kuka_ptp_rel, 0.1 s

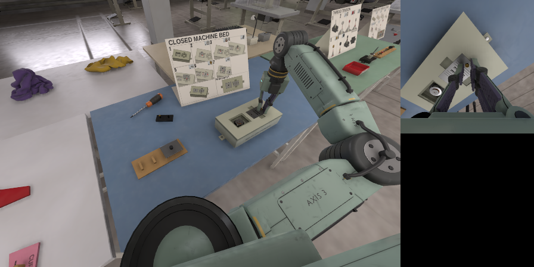R joints 85 97 -77 83 95 -104 -156, 640 -394 80, 0 0 -100, -43 -90 0, 14. Torso joints 619. Base. Head -13 51. Camera 230 -18 493, 62 -15 -77, -23 -97 0

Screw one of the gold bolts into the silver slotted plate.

PTP_REL {A1 0.02, A2 0.01, A3 0.03, A4 0.02, A5 -0.05, A6 -0.03, A7 -0.45}
